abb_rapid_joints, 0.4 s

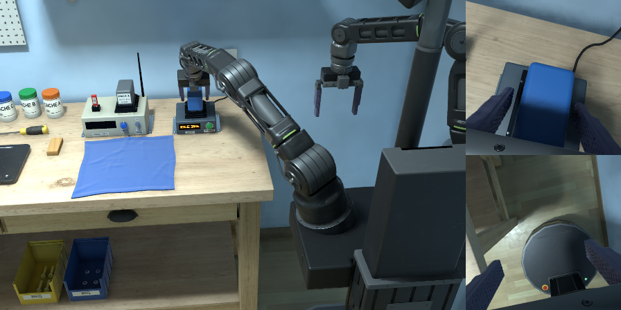R joints -53 21 -12 99 -11 74 46, 389 45 213, 0 0 -100, 0 -100 0, 110. L joints 27 41 5 55 -10 49 -25, 706 490 119, 48 0 -87, 0 -100 0, 80. Torso joints 550. Camera -946 477 994, 82 -6 -57, -8 -100 -1
T_ROB_R: MoveAbsJ [-53.1,20.8,-11.7,99.3,-11.2,74.1,46.0], vmax, fine, tool0;
T_ROB_R: g_MoveTo 110.0;
T_ROB_L: MoveAbsJ [26.7,41.3,4.6,55.3,-9.7,49.1,-25.2], vmax, fine, tool0;
T_ROB_L: g_MoveTo 79.8;
Set_torso [549.8];

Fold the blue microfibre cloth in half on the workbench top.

T_ROB_L: MoveAbsJ [28.9,26.0,5.1,71.1,-8.1,48.5,-26.5], vmax, fine, tool0;
T_ROB_L: g_MoveTo 66.8;
